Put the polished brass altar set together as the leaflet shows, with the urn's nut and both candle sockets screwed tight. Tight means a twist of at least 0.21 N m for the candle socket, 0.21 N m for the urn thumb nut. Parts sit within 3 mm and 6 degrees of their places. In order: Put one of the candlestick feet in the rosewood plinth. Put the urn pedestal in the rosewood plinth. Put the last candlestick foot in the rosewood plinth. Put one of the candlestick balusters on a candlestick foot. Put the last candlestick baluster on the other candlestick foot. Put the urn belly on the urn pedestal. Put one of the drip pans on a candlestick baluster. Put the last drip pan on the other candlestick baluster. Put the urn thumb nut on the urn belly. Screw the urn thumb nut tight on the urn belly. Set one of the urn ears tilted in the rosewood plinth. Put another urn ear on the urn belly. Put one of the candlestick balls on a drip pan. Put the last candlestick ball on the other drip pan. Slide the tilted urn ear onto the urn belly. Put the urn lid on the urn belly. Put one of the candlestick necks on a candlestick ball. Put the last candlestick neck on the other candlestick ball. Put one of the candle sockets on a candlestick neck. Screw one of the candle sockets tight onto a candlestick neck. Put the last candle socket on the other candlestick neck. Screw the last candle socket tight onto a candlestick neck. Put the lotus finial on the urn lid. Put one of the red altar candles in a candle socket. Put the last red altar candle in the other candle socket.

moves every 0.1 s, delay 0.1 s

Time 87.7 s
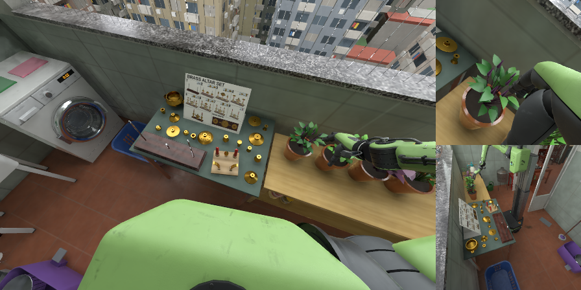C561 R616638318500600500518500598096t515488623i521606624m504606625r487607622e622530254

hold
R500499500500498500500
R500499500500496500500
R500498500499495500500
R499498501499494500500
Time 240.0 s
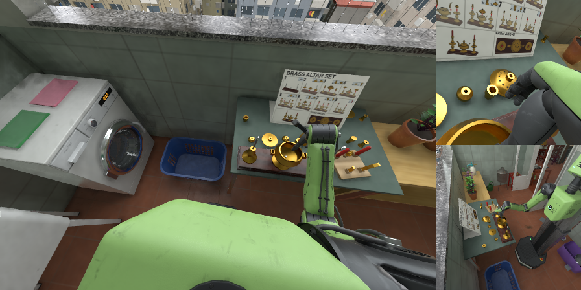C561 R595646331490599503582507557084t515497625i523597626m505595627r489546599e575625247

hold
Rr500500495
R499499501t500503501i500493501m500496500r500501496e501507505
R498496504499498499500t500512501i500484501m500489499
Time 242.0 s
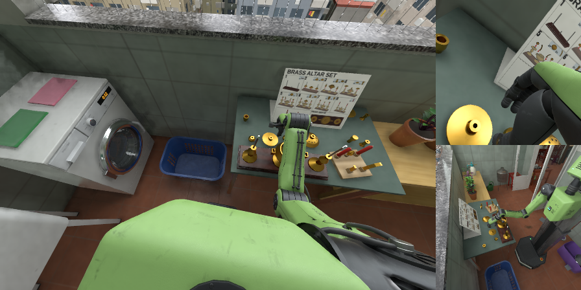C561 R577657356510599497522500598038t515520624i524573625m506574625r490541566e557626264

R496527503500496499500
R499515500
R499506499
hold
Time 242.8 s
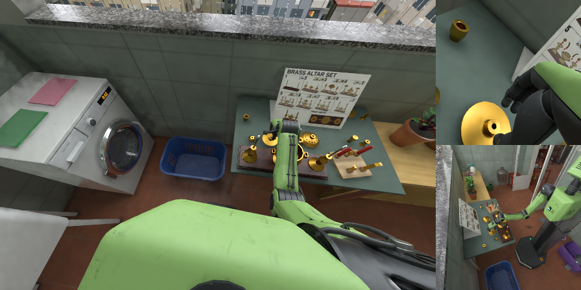C561 R575668359512599498515500599038t515520624i524573625m506573625r490541566e555626264

R501514501
R501516500
R500514500
R500511500
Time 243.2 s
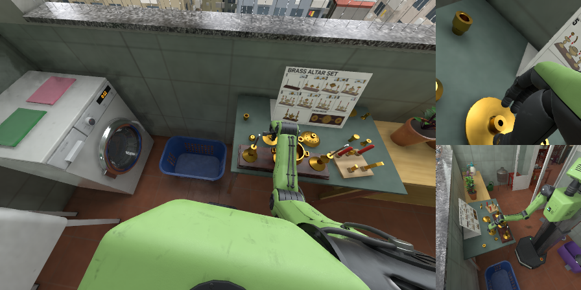C561 R576672359512599498515501599038t515520624i524573625m506573625r490541566e555626264

R500507499
hold
hold
R500500500t500504500i500496500m500496500
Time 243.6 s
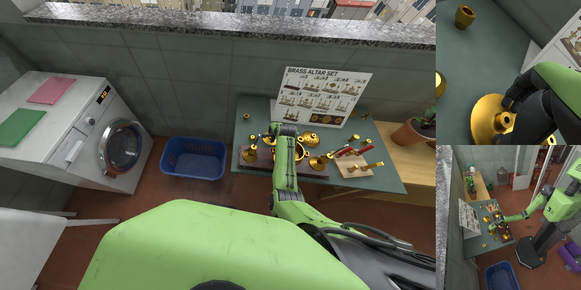C561 R576675359512599498515500599038t515520624i524573625m506573625r490541566e555626264

Rt500505500
Ri500495500m500496500
Rt500504500i500495500m500495500
Rt500504500i500495500
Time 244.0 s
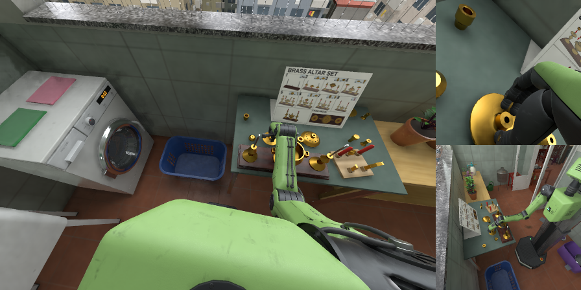C561 R576675359512599498515500599029t515525624i524569625m506569625r490541566e555626264

Rt500504500i500495500m500495500
Rt500504500i500495500m500495500
Rt500504500i500495500m500495500
Rt500504500i500495500m500495500
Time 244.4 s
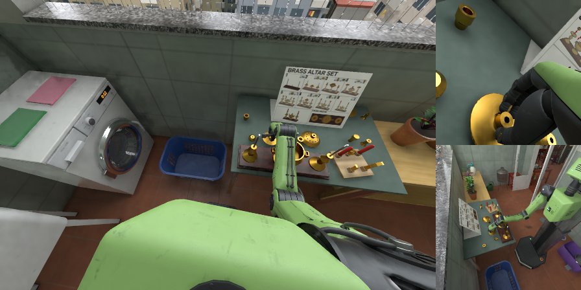C561 R576675359512599498515500599019t515529624i524563625m506563625r490541566e555626264

Rt500499500i500495500m500495500
Rt500502500i500499500m500499500
Rt501511497i499496498m500497498r500500498
Rt502521494i498493497m500494497r500500497
Rt503525491i498489496m499491495
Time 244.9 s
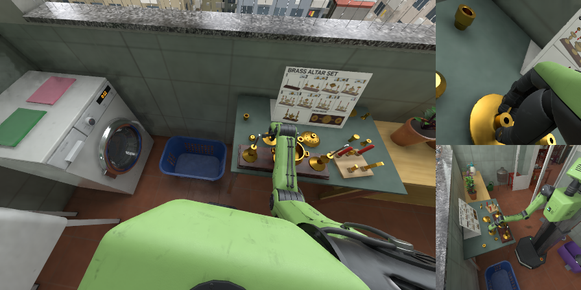C561 R576675359512599498515500599016t515529625i524561626m506560625r490541566e555626264

Rr500500497
Ri498488496m499489495r500500497
Rm500490496
R500500501r500500497
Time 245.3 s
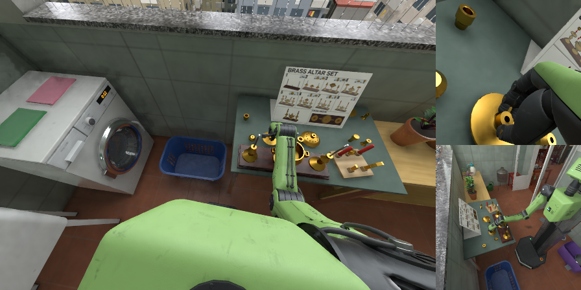C561 R576675359512599498515500599013t515532624i524561625m505560625r490541562e555626264

hold
hold
Rr500501497
hold
hold
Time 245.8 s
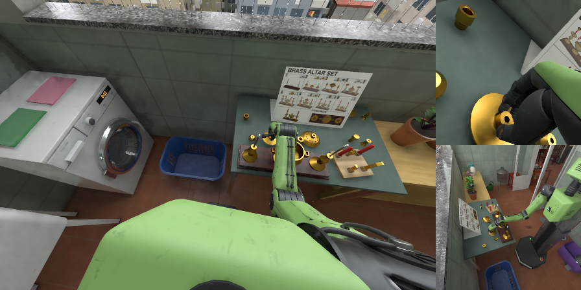C561 R576675359512599498515500599013t515532624i524561625m506559625r490541558e554626264

R500495500r500501499e500508500
R500490500
R500484501
R500479501
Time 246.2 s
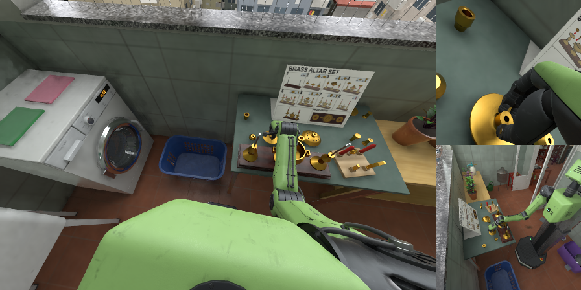C561 R576671358512599498515501599013t515532624i524561626m506560625r490542556e554626263

R500479500
R500481500500501500500
R500488500
hold
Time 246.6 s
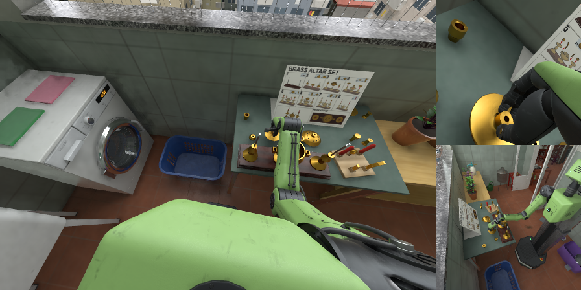C561 R576663359512599498516500599013t515532624i524561626m506560625r490542556e555626264

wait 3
R500498500
R500495500e500496500
R500488500e500490500
R499481500e500483500
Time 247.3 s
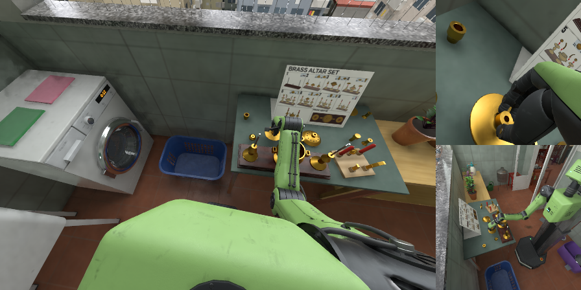C561 R576663359512599497516501599013t515532624i524561626m506560625r490542556e555626265

R499475500e500479500
R499472500e500478500
R500474500e500479500
R500478500t502521492i497487495r500501499e500479500
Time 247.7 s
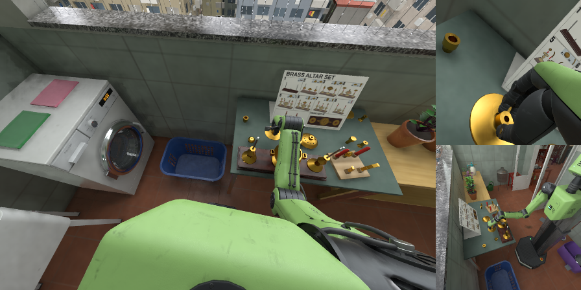C561 R576661359512599498516500599013t515532624i524561626m506560625r490542556e555626265

R500479500e500479499
R500479500e500479499
R500479500e500479499
R500479499e500479499
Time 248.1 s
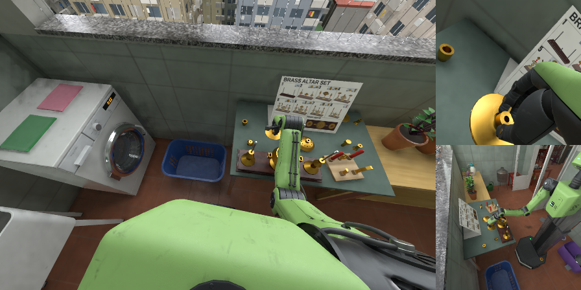C561 R576661359512599498516500599013t515532624i523561625m506559625r490543556e555625265

R499478499e500479499
R499478500e500479499
R499480500e500479500
R500485500e500480499
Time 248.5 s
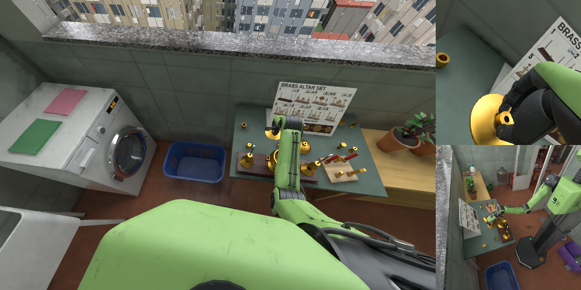C561 R576661359512599498516500599013t515532624i523561625m506559625r490543556e555626265

R500492500
hold
hold
hold
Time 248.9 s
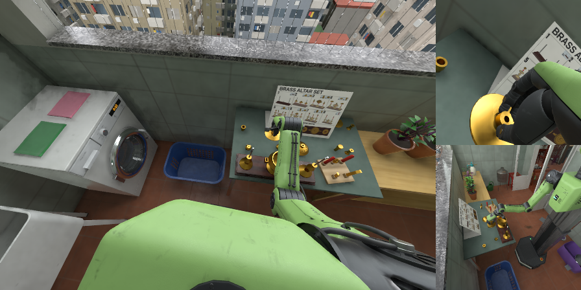C561 R576663359512599497516501599013t515532624i523561625m506559625r490543556e555626265

hold
Rt501521492
B500500503
B500500509
B500500517
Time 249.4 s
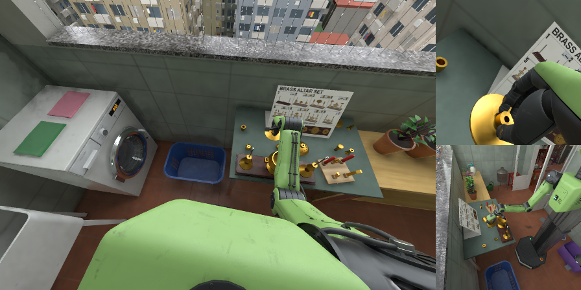C561 R576663359512599498516501599013t515532624i523561625m506559625r490543556e555626265

B500500525
R498499500 B500500532
B500500539
B500500545
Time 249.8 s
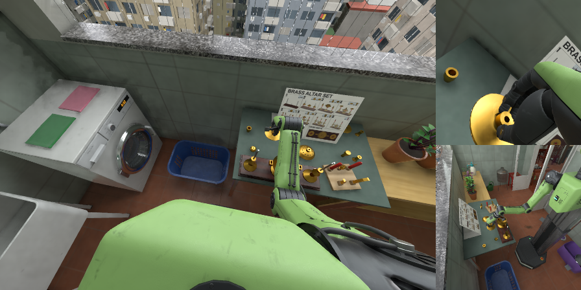C561 R576663359512599498516500599013t514532624i523561625m506559625r490543556e555626265

B500500552
B500500557
R499498501 B500500563
B500500567
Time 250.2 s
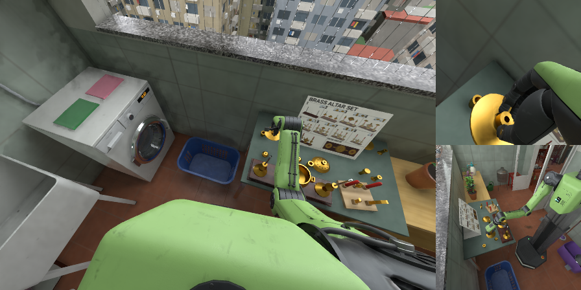C561 R575663359512599498516501599013t514532624i523561625m506559625r490543556e555626265

B500500572
B500500576
R499499500501499500500 B500500580
B500500583
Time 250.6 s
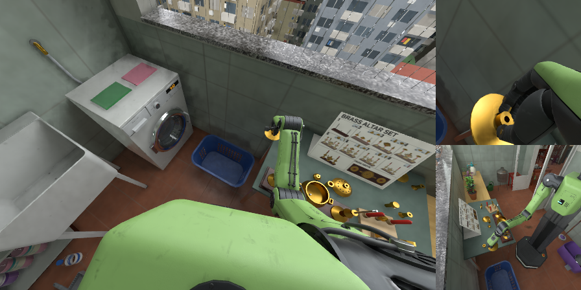C561 R575663359512599498516501599013t515532624i523561625m506559625r490543556e555625265

R499499499500500500500 B500500585
B500500586
B500500587
R499498500 B500500588
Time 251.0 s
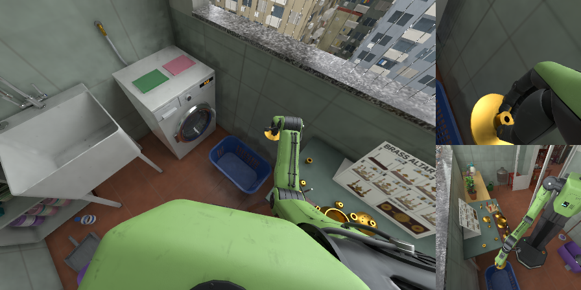C561 R575663359512599498516500599013t515532624i523561625m506560625r490543556e555626265

B500500588
B500500587
B500500585
B500500583
